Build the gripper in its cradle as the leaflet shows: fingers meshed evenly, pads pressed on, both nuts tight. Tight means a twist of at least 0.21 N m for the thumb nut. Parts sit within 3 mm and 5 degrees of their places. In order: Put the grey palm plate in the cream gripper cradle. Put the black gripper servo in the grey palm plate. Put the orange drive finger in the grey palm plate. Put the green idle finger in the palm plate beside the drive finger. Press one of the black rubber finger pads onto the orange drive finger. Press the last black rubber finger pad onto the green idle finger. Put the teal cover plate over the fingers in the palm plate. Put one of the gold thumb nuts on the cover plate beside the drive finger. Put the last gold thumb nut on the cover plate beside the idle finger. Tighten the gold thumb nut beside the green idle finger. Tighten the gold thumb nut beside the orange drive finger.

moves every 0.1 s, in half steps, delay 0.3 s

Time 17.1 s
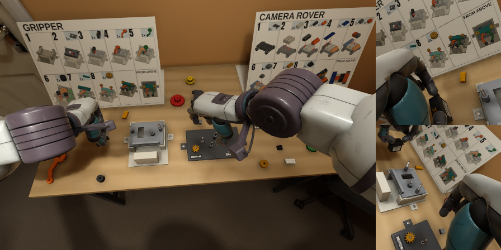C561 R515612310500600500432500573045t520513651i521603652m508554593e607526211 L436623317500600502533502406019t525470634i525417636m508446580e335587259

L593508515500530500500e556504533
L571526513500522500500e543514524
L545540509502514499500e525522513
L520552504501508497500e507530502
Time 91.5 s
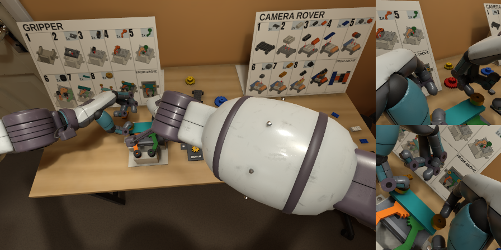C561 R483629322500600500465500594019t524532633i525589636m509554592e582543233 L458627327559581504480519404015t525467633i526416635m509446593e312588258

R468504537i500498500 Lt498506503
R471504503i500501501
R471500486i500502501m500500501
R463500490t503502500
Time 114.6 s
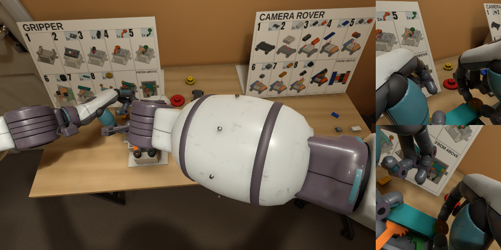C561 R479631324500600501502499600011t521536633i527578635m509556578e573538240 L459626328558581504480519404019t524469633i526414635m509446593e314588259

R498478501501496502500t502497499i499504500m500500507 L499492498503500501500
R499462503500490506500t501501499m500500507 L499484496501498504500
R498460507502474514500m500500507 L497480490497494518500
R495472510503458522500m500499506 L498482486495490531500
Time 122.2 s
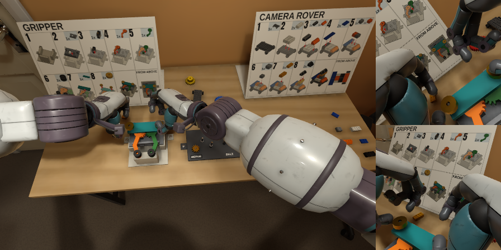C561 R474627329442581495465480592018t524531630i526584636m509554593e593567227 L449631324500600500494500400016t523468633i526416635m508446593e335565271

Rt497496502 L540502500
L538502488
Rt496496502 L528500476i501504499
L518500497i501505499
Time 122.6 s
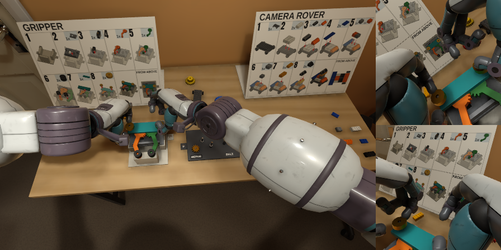C561 R474627329442581495465481592019t524530630i526584636m509554593e593567227 L454631319501600500494500400018t524467633i525413636m508446593e337564272

L509502543e516496505
Rt496494501 L495502558e504496501
L479502527i500499500e486502494
Rt496494501 L467502502e469508489
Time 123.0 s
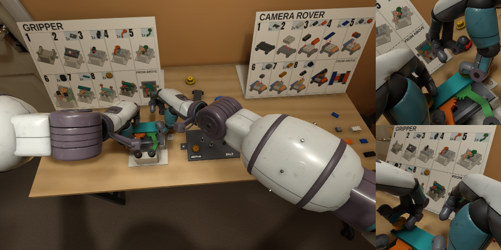C561 R475627329442581495465480592018t524530630i526584636m509554593e593567227 L459631318500600500494500400017t524468633i526416635m508446593e342564274

L459500504e466502485
Rt496493502 L463502516t498498500
Rt497493501 L471502528t497498499
Rt498493501 L483502507t498497499
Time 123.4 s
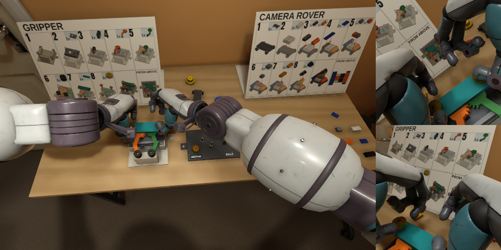C561 R475627329442581495466480592019t524530630i526584636m509554593e593567227 L455631323500600500494500400018t526469634i526416635m508446593e340564273

Rt498492501 L496502459t499497499
Rt498492503 L509500443t500499500e499492498
L521500474t501500500
Rt499492503 L532500501t501501500
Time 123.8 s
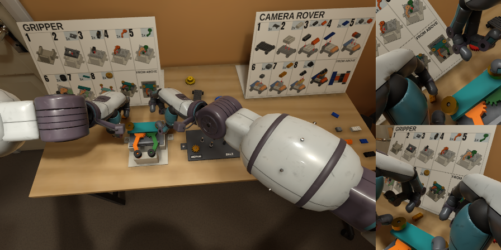C561 R475627329442581495465480592020t524529630i526584636m509554593e593567227 L449631325500600500494500400016t523468633i526416635m508446593e335565271

Rt501492502 L540502500i500502499
Rt500492502 L538502488i500503499
L530500476i500504499
Rt497492502 L518500497
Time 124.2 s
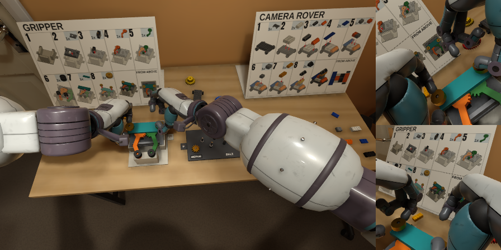C561 R475627330442581495465480592021t525528631i526584636m509554593e593567227 L454631319501600500494500400018t524467633i525413636m508446593e337564272

L507500544i500505499e516496505
L493502559i500501499
L479502527i500499500
L477502499
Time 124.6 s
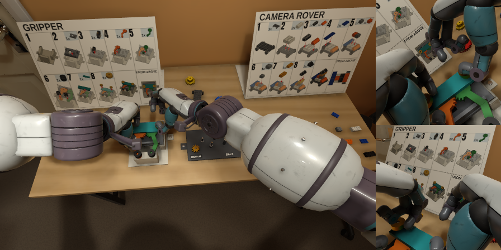C561 R475627329442581495465480592020t526528631i526584636m509554593e593567227 L459631318500600500494500400017t524468633i525416635m508446593e342565274

Rt497493501 L482500495
Rt497491502
R499514496t498493501 Lt497498499
Rt497491502
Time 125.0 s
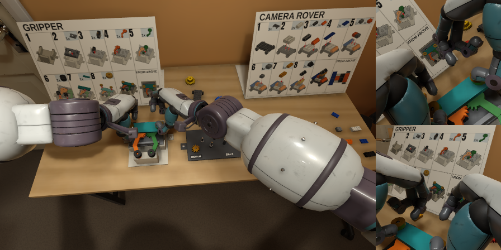C561 R475627329442581495465480592020t526528632i526584636m509554593e593567227 L456631323500600500494500400018t526469634i526416635m508446593e341564273

Rt497493501 L495502504
R496516499t497491502 L480500508
R496516501t497493501 L467500515
Rt497492502 L468502525t497497499
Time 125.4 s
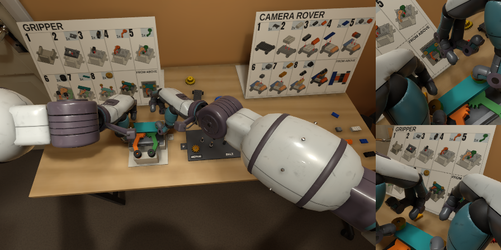C561 R475627329442581495465480592020t526528631i526584636m509554593e593567227 L456631323500600500494500400017t525469633i526416635m508446593e340565273

R496518499t497494501 L478504517
Rt497492502 L492504475e492492494
Rt497495501 L504502444t501499500e494490495
Rt497494502 L516500464t502501500e509494503
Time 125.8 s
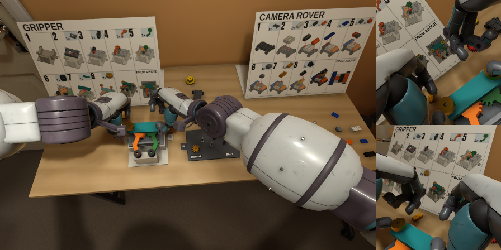C561 R475627330442581495465480592022t525527632i526584636m509554593e593567227 L450631326500600500494500400017t522468633i526416635m508446593e336565271

Rt497495501 L529498497
Rt497493502 L539502503
Rt498495501 L541502491i501503499
Rt497494502 L531502480i501504499
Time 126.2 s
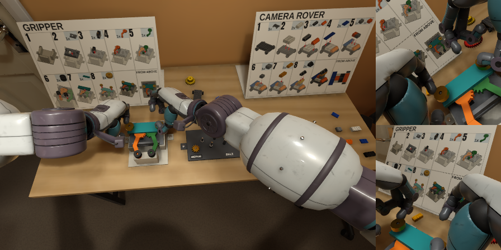C561 R474627330442581495465481592022t525526632i526584636m509554593e592567227 L451631319500600501494501400017t523467633i525413636m508446593e335564271

Rt496495501 L519502488i500505499
Rt495494502 L510502531i500506498e516496505
Rt496495501 L500502561
Rt496493502 L485502540i500499500
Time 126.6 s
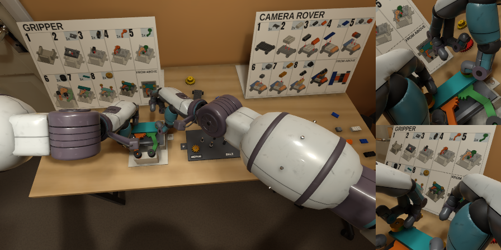C561 R475627330442581495465481592022t526526632i526584636m509554593e592567227 L458631317500600500494500400018t524468633i526413636m508446593e341564274

Rt497495501 L471504507500500500500
L461502502
Rt496493502 L458502513t497499500
Rt496493502 L466502525e476500489
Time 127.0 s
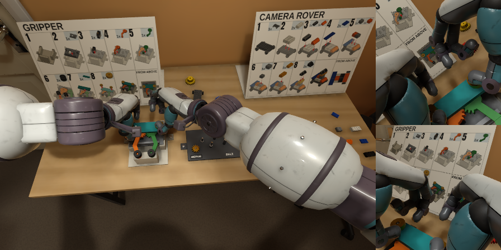C561 R475627330442581495465481592022t526527632i526584636m509554593e592567227 L457631324500600500494500400017t526469633i526417635m508446593e342565274

L479504519t497498499e485494492
L493504477t499497499e487494493
Rt497495501 L504502444e492498496
Rt496494502 L516500464t501500500e508500504
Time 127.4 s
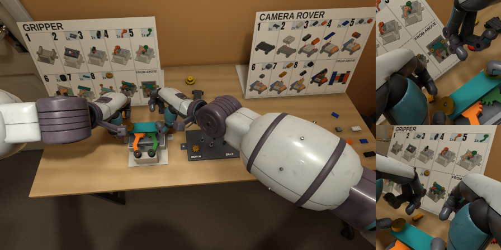C561 R474627330442581495465480592022t524527631i526584636m509554593e592567227 L450631325500600500494500400018t524470634i526416635m508446593e336565271

Rt496495501 L528498495e529496512
L539502503e536498516
Rt497494502 L541502491e534496515
Rt497496501 L531504480i500504499
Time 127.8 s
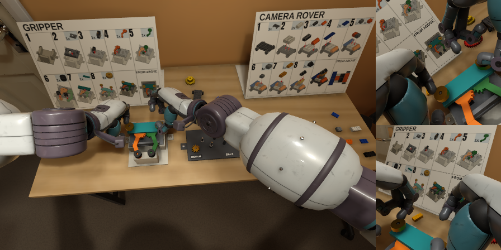C561 R474627330442581495465481592022t524526631i526584636m509554593e592567227 L451631319500600501494501400017t523467633i525414636m508446593e335565271

Rt496494502 L522500489i500505499
L510502531i501505499
Rt496495501 L500502559i500504499e509502503
Rt496493502 L483504539i500499500
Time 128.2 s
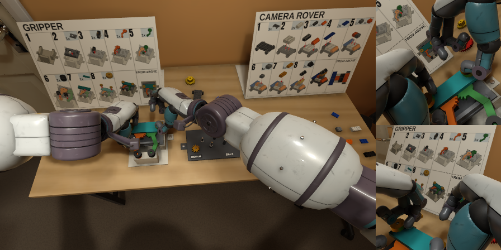C561 R475627330442581495465481592022t525526631i526584636m509554593e592567227 L458631317500600500494500400018t524468633i525413636m508446593e341564274

L471502509
Rt496495501 L461502502
Rt495493502 L460502513
Rt496494501 L466502525t497498499
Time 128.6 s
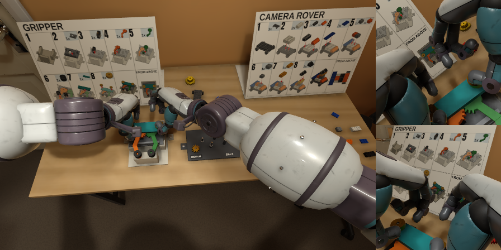C561 R475627330442581495465481592022t525526631i526584636m509554593e592566227 L458631324500600500494500400016t525469634i526418635m508446593e342564274

Rt496493502 L479504519
Rt497494501 L491502478t499497498e485492492
Rt497493502 L504502444e494488495
Rt496495501 L518500463t501500500
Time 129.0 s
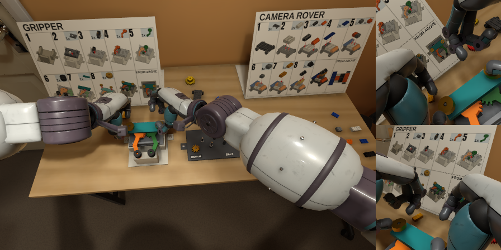C561 R474627330442581495465481592022t524527631i526584636m509554593e592567227 L450631326500600500494500400018t523469634i526416635m508446593e336565271

Rt496494502 L530502495
Rt497495501 L539502503
Rt497494502 L539504492
Rt497496501 L531504480i501504499
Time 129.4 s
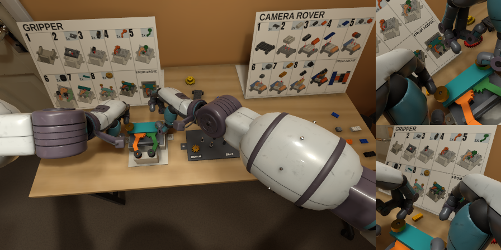C561 R474627330442581495465481592022t524527632i526584636m509554593e592567227 L451631319500600501494501400017t524467633i525413636m508446593e335564271

Rt496494502 L521502487i501505499
Rt496495501 L511502530i501506498e516494505
Rt496493502 L500502561i500504499
L483502541i500499500
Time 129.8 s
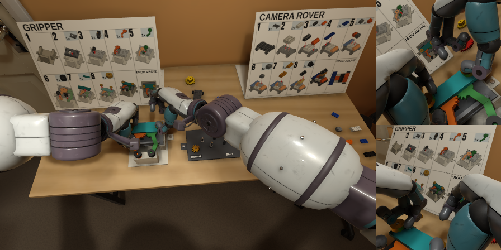C561 R475627330442581495465481592022t525527631i526584636m509554593e592567227 L458631317500600500494500400018t524468633i525413636m508446593e341565274

Rt496495501 L471502507
Rt495493502 L461502502
Rt495495501 L460502513t497499500
Rt496493502 L466502525
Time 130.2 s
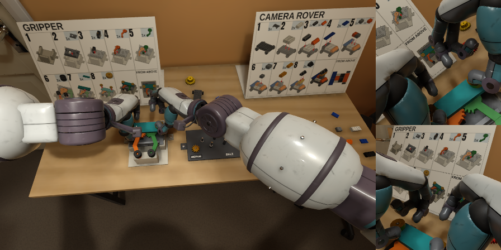C561 R475627330442581495465481592022t526526632i526584636m509554593e592567227 L457631324500600500494500400017t526468633i526417635m508446593e343564274

Rt497494501 L477504520t497498499
Rt497493502 L490504476t499497498e489490493
Rt497495501 L504502444
Rt496494502 L518498463t501500500
